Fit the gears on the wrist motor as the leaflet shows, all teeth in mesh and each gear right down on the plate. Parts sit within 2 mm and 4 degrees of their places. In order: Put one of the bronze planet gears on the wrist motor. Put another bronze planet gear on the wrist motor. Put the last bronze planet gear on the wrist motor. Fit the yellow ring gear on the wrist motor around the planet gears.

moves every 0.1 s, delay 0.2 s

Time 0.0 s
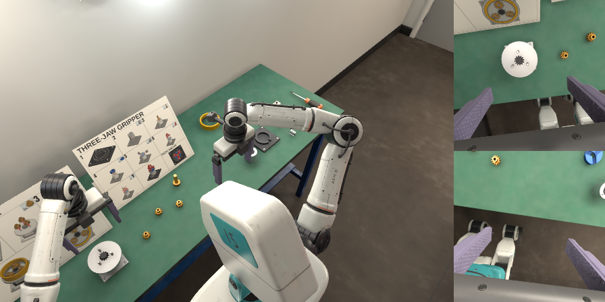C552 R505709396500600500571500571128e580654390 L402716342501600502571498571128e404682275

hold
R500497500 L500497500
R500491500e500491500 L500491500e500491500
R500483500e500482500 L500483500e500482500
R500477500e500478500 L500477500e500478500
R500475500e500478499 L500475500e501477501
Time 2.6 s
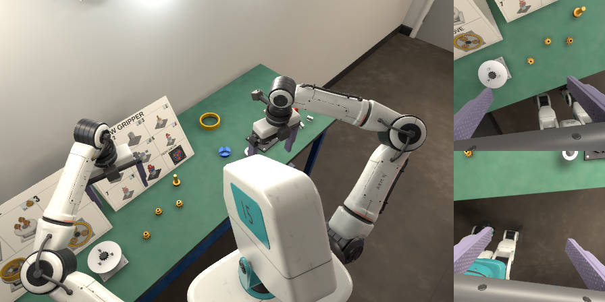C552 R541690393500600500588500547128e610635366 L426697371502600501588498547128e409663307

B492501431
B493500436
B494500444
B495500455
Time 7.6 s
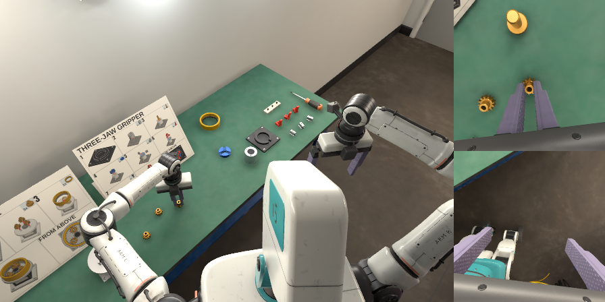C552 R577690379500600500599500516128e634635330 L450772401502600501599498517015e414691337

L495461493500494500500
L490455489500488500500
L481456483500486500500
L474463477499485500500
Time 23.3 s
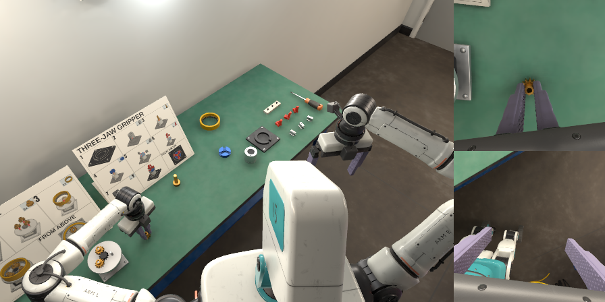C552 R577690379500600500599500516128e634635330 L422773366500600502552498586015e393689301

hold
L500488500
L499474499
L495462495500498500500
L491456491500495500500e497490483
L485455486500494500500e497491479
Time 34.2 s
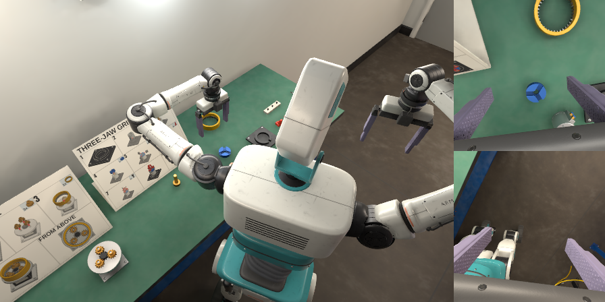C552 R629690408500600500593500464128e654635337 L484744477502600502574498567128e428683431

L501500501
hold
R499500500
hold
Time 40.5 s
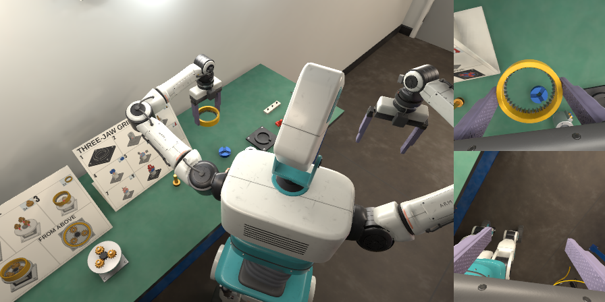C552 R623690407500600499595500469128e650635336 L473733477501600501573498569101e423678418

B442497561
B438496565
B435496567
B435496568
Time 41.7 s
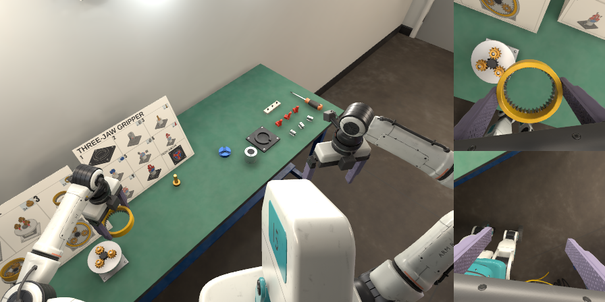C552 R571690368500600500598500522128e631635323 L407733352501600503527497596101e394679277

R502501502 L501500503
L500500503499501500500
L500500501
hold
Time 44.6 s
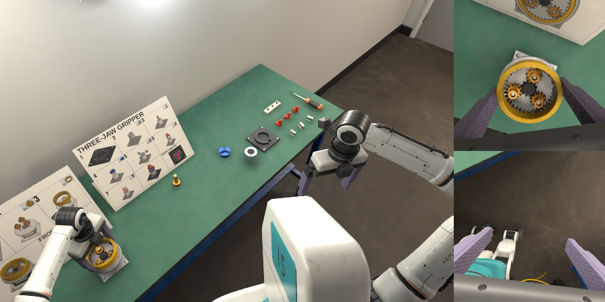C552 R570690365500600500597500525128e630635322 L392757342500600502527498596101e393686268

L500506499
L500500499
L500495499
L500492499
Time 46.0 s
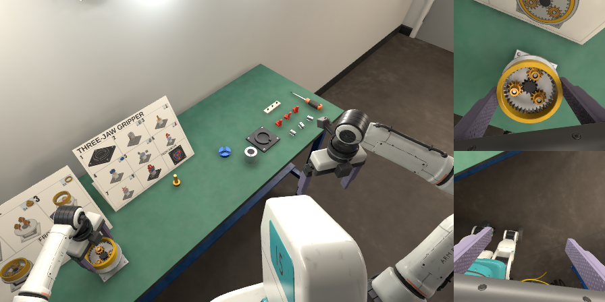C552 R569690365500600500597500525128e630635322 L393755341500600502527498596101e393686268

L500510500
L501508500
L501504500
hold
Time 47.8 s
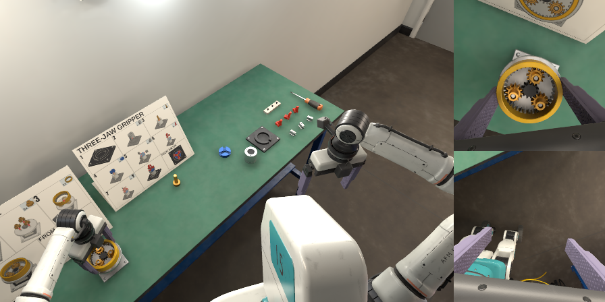C552 R569690365500600500597500525128e631634322 L392760341501600502528498596101e393686268

hold
L500494500
L499483500
L501472500
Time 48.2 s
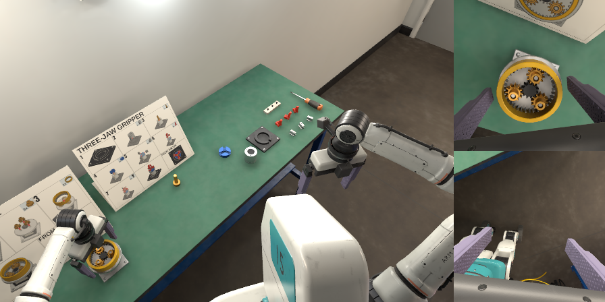C552 R569690365500600500597500525128e631635322 L392760341501600501528498596128e393686268

L503462498
L506460494
L509465489500500500500
L510474488
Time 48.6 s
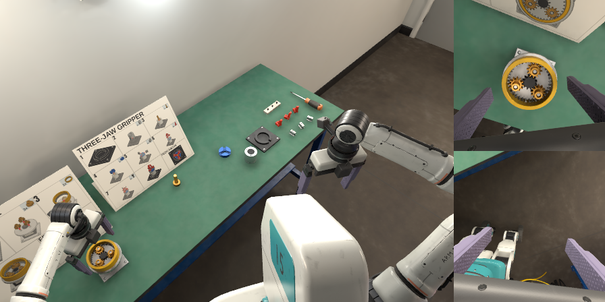C552 R569690365500600500597500525128e631635322 L393748341501600502528498596128e393684267

L507482491
L504490495
L502497498
L501500499
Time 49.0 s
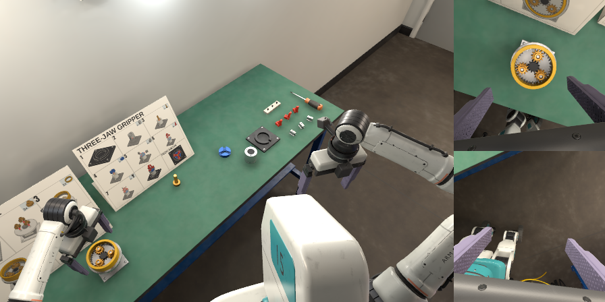C552 R569690365500600500597500525128e631635322 L397735336501600502528498596128e393682264

hold
hold
hold
hold
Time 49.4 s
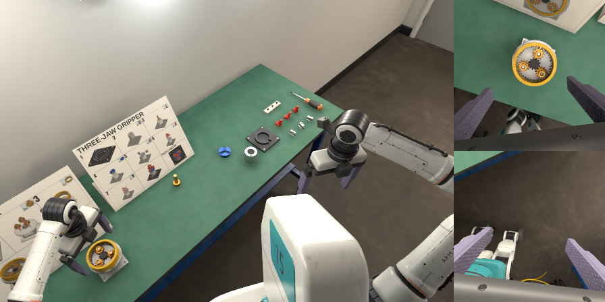C552 R569690365500600500597500525128e631635322 L397735336501600502528498596128e393682264

hold
hold
hold
hold
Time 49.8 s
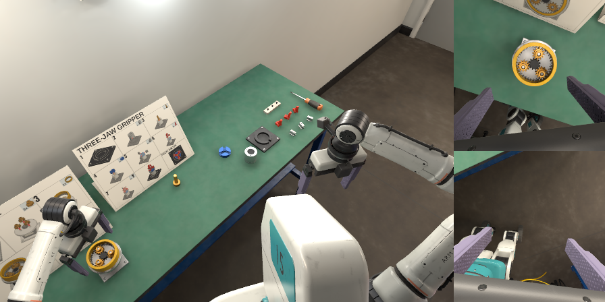C552 R569690365500600500597500525128e631635322 L397735336501600502528498596128e393682264

hold
hold
hold
hold
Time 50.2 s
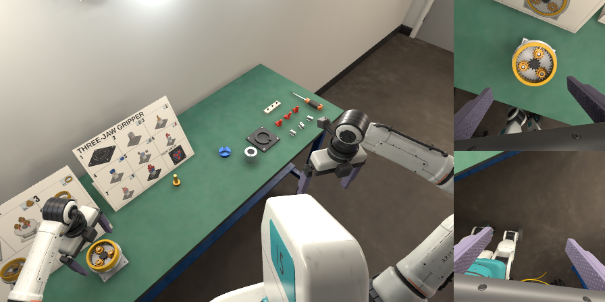C552 R569690365500600500597500525128e631635322 L397735336501600502528498596128e393682264

done
